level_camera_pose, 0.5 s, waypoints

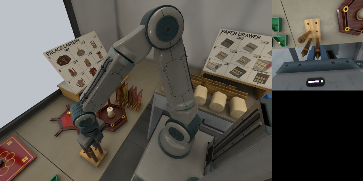R -171 572 245, 0 100 0, 49 0 87, 17. Base. Camera 1525, 1 70 72, 100 -1 0
R457643311500600500549500587017 B500500500

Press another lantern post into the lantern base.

R463631322500600500549500587000
